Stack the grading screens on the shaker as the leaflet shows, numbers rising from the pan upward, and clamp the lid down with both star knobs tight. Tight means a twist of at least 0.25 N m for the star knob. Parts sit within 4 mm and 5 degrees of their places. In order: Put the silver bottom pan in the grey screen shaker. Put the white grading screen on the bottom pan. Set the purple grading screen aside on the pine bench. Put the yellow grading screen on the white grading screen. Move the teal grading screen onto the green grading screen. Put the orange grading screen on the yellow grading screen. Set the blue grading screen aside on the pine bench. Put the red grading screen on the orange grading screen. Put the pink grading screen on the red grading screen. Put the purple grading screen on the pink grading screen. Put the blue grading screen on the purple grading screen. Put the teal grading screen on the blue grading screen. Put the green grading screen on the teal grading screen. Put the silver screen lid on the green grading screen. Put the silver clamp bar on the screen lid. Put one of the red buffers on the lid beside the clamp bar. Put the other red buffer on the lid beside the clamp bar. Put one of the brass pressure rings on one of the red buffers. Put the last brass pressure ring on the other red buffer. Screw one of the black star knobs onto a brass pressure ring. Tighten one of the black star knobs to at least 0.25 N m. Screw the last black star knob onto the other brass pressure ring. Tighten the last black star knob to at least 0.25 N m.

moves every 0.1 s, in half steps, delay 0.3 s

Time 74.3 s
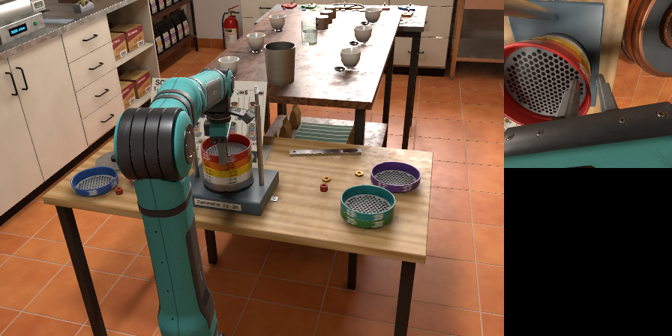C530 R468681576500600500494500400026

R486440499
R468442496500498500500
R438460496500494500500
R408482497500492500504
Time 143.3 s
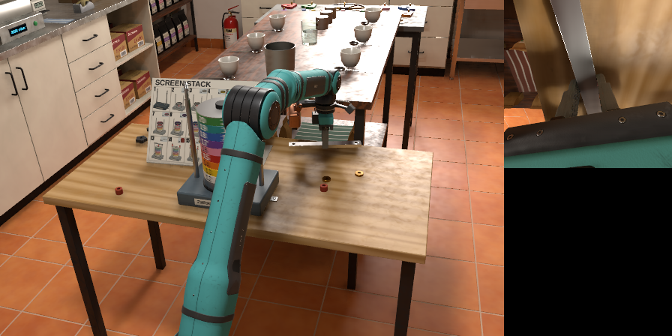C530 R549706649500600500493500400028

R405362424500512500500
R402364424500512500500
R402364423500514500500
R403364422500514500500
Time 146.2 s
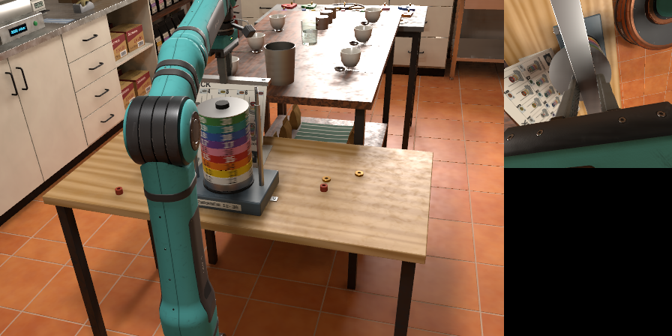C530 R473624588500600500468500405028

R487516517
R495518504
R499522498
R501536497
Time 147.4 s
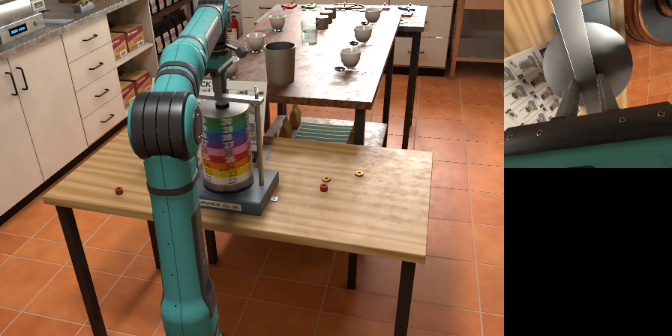C530 R469640595500600500469500405028

hold
hold
R499500498501500504517
hold
hold
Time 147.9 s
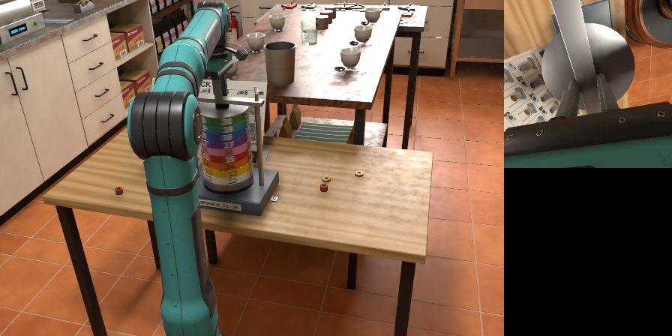C530 R469641595501600499468500405028

hold
R499496496
hold
hold
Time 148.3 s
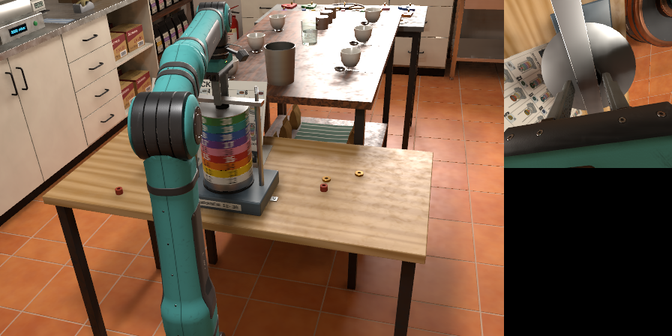C530 R469642595500600500468500405045

hold
R501486496
R499474496
R493456492
R483444487
R458448470
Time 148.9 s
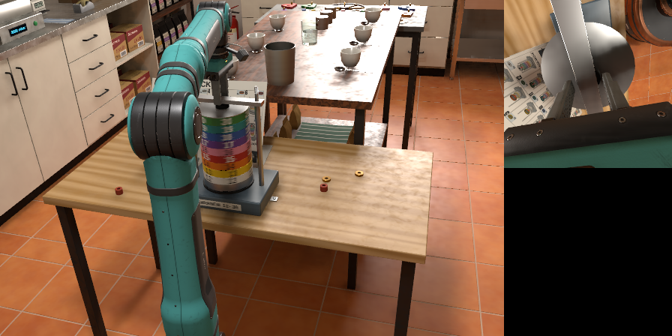C530 R469640595500600500468500405045

R432460453
R398492441
R376522438
R365556450
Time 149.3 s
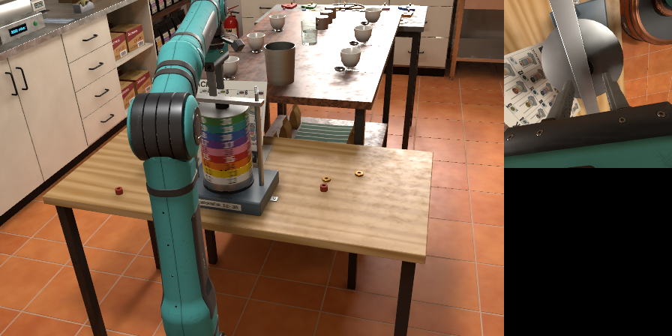C530 R463633591500600500468500405045

R367584468
R372604490
R376616507
R380622519
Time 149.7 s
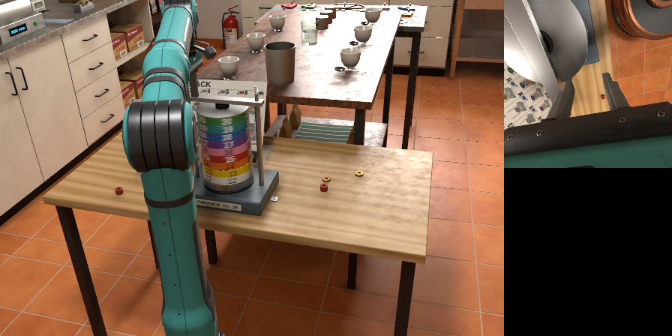C530 R443639583501600500468500405045

R384624526
R385626530
R385624530
R384624532
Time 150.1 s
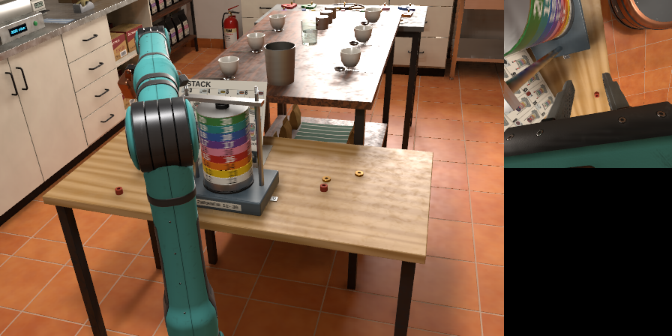C530 R424658586501600499468500405045

R384624532
R386622538
R387622542
R395616545
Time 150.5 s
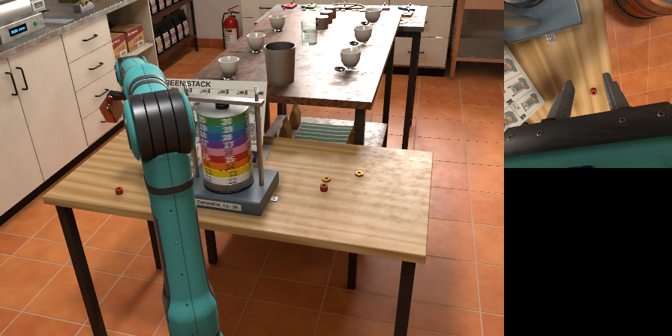C530 R406678591501600499468500405045

R405606544
R420590539
R433572533
R451550523
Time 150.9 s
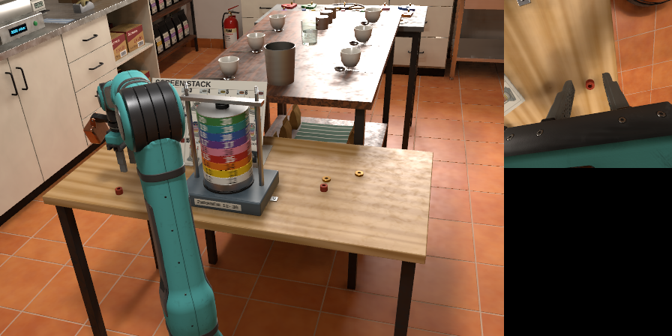C530 R389697598501600499468500405045

R467532515
R481516506
hold
hold
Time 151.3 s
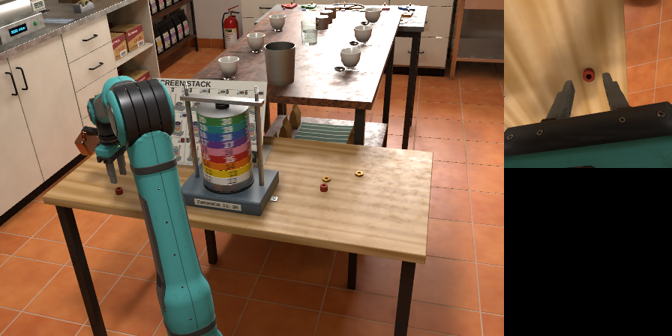C530 R379707603500600499468500405045

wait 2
R501506497
R501516497
R501530497
R499538498
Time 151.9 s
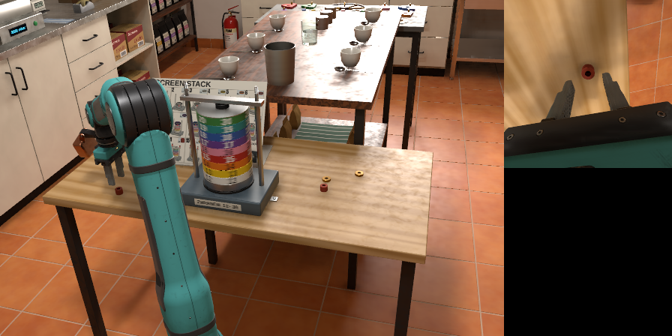C530 R378708603500600500468500405045

R499542498
R499540498
R499532498
R501524497
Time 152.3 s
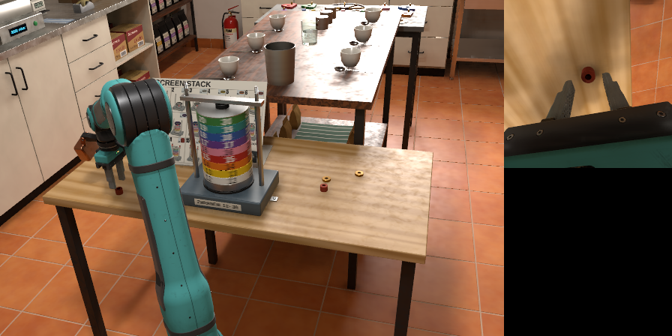C530 R378713603500600500468500405045

R501514497
hold
R499500498
hold
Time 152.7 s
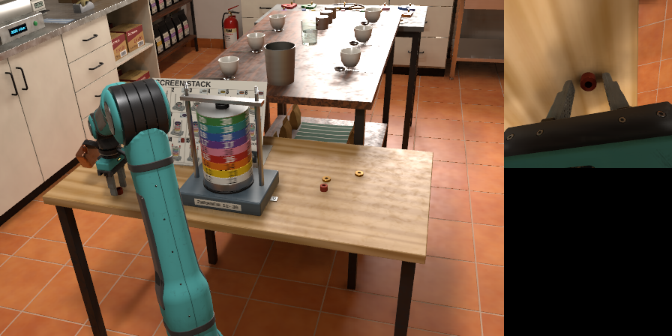C530 R378719603500600500468500405045

hold
hold
R501496497502500499460
R501496497502500499460
R501498497502500499468
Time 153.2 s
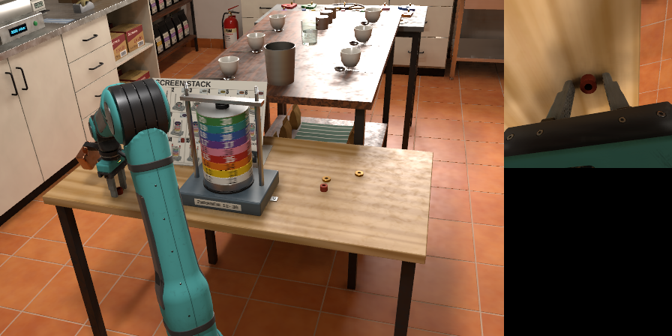C530 R378719603500600500468500405045

R499498498500500500500
R499496498
R499486498
R501470497
R506442498
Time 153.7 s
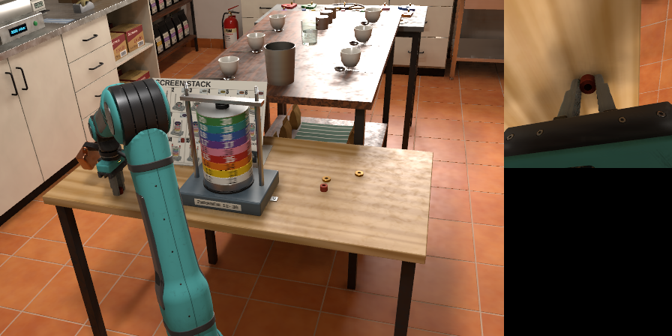C530 R378719603500600500468500405023

R516416497
R537388498
R561368499
R578354499
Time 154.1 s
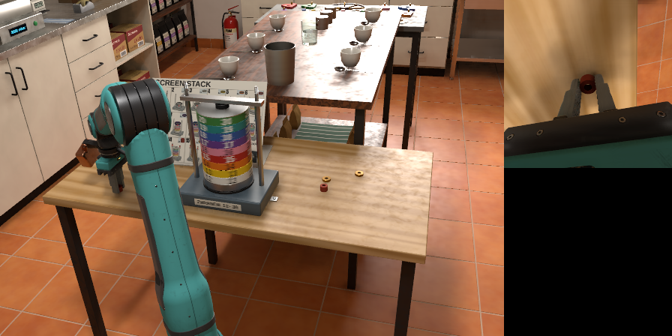C530 R379714603500600500468500405023

R587348500
R590348499
R593346500
R595348500
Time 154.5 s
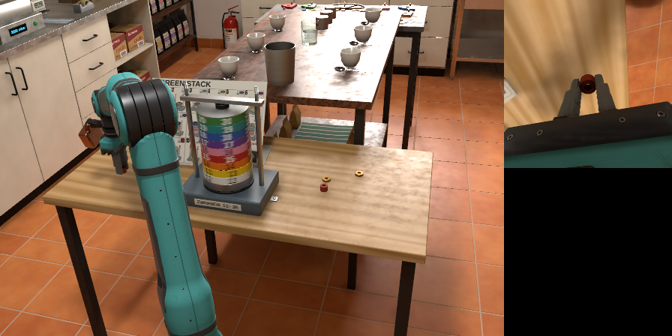C530 R388694603499600500468500405023

R596348502
R597348501
R596348503499498498500
R598348503
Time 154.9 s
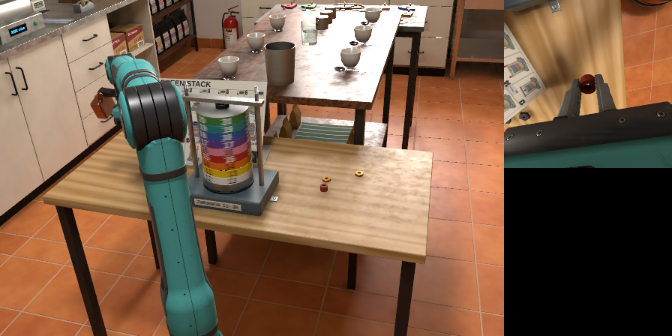C530 R403670604499600500468500405023

R596352504
R595360502
R592374499
R587400497
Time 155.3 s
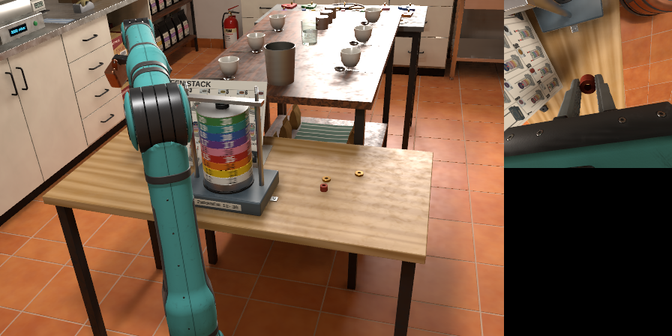C530 R418646605499600500469500405023

R578428494
R563458492
R546480491500502500500
hold
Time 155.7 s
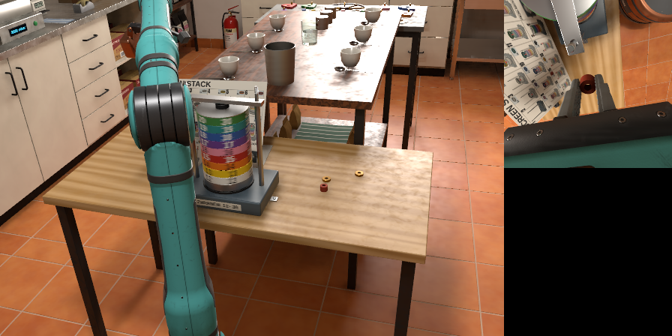C530 R433627605500600500469500405023

R513496494
hold
hold
hold
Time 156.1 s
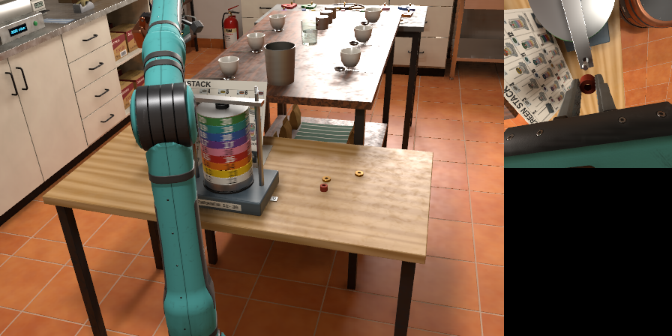C530 R440623604500600500468500405023

hold
R507504496
R515508493
R516514492
R515518493
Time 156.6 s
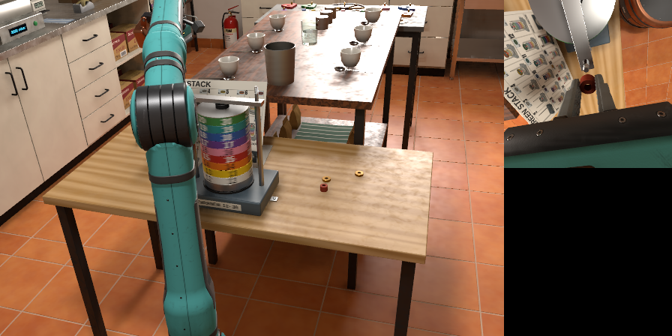C530 R440623604500600500468500405023

R508520493
R503522495
R501528496
R499536498
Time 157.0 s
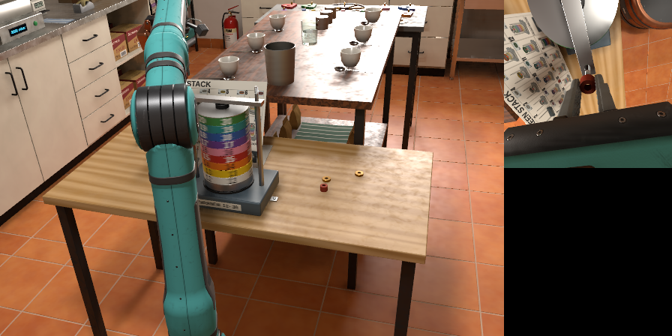C530 R443627603500600500468500405023

R501544497
R501546497
R501540496
R499530496
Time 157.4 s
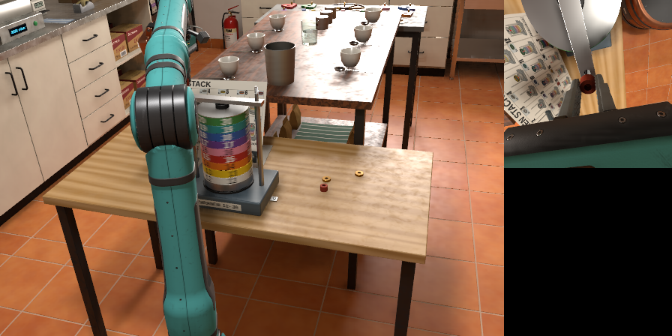C530 R443633603500600500468500405023

hold
hold
hold
R501498497
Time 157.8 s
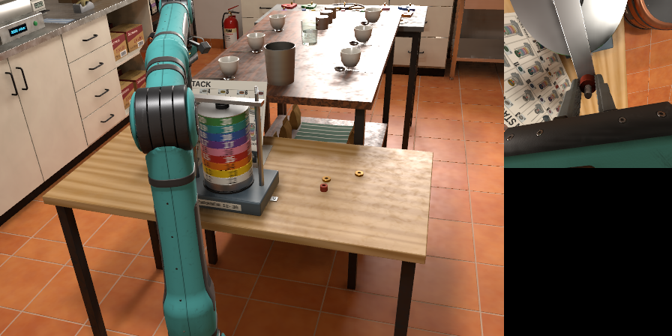C530 R443638603500600500468500405023

hold
hold
R501498497500500500515
hold
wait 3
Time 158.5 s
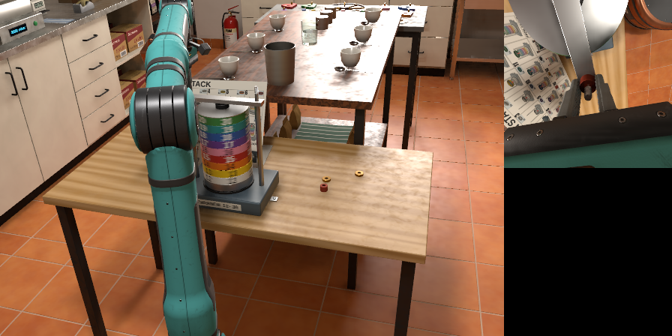C530 R443638603500600500468500405038

hold
R499486496
R499474496
R503458495
R512448492502502499500
R537448485502508499500
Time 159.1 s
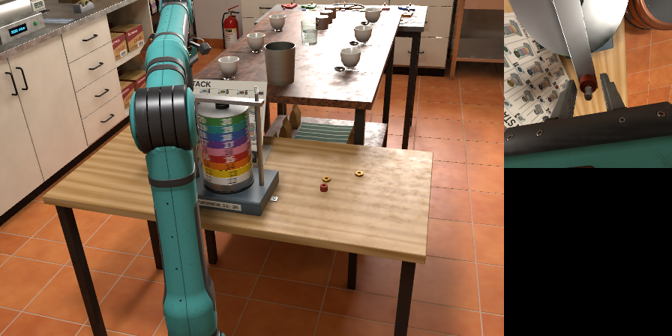C530 R443637603500600500468500405038

R566456476500514500507
R601472469500524500500
R629486467500530500500
R647492474499536498500
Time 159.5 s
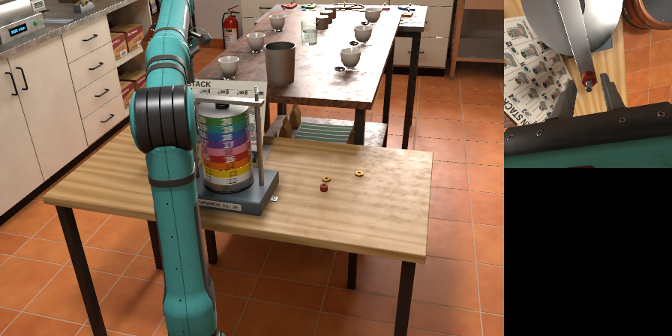C530 R447630602500600500465500406045

R654496486499540498500
R656500504499544498500
R655508517499546498500
R651526525502544499500
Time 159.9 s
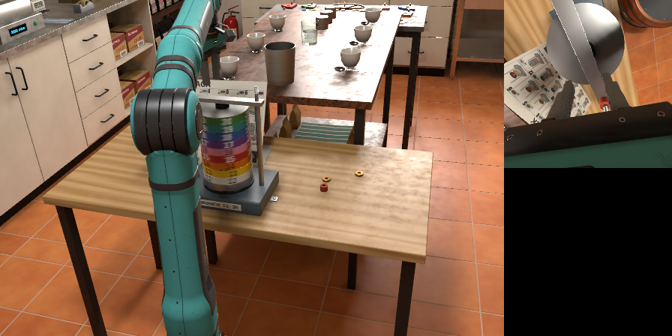C530 R469628598499600500449500414045

R645548526502540499500
R635578519501536499500
R622600508500532497500
R607620494500526497500
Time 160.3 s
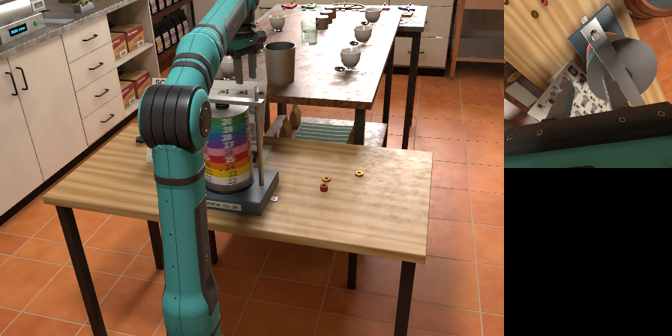C530 R493631602499600500430500429045

R595632482500524497500
R585640472501522498500
R578644467501522498500
R574646465500522500500
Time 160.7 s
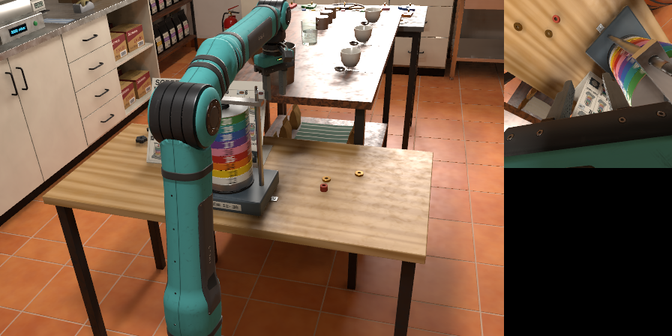C530 R511649602500600500419500442045

R572648467500522500500
R573648473500524500500
R574646477501524498500
R572634480501524498500
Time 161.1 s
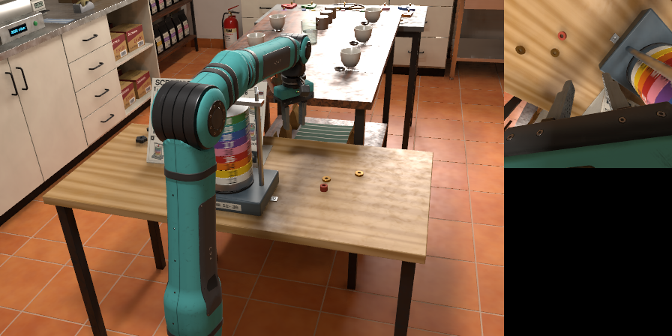C530 R523673597499600500412499452045

R567622484501522498500
R559602488501518498500
R548584491501514498500
R536558494501510498500
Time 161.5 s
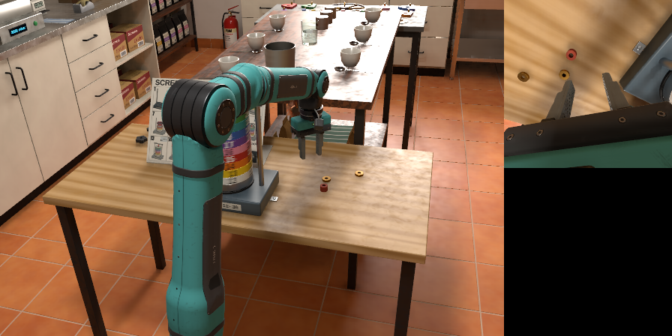C530 R535695594499600500407500464045

R523538495
R511520497
R505508497500502500500
hold
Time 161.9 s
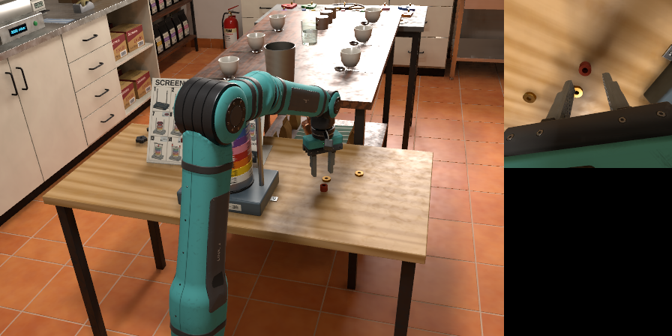C530 R542707594500600500404500471045

R501498498
hold
hold
R499506498
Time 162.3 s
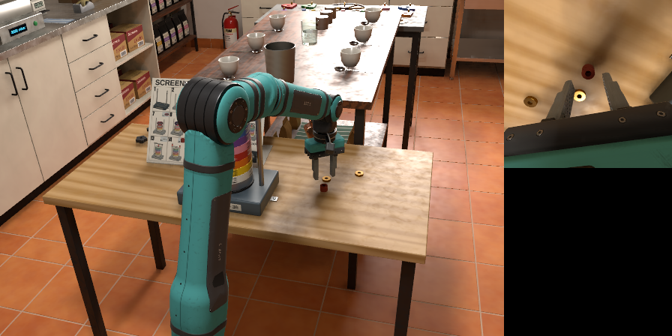C530 R543708593500600500404500472045

R499516498
R499530498
R501538498
R501542498
R499540498
R499532498
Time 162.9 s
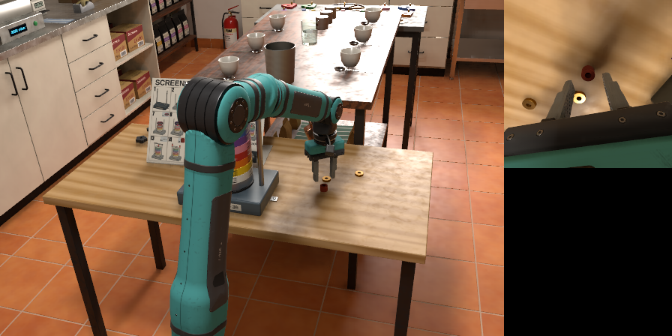C530 R543711593500600500404500472045

R498524499
hold
hold
R501500498
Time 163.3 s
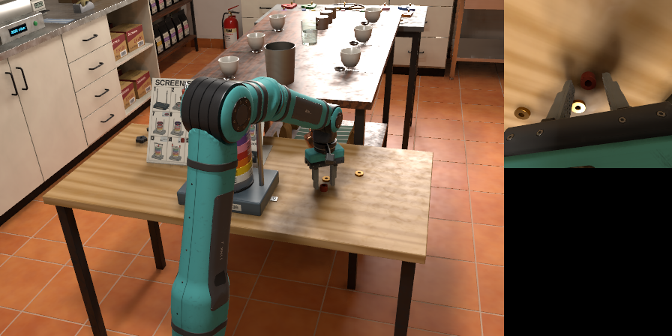C530 R543718593500600500404500472045

hold
hold
R499498498500500500460
R499498498500500500460
R499498498500500500460
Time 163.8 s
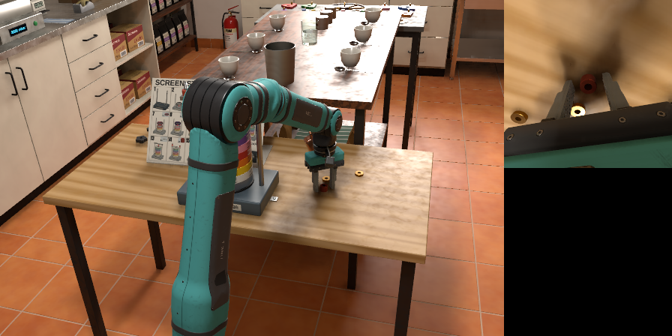C530 R543719593500600500404500472045

R501498498500500500477
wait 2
R500492500
R498480499
R496456499
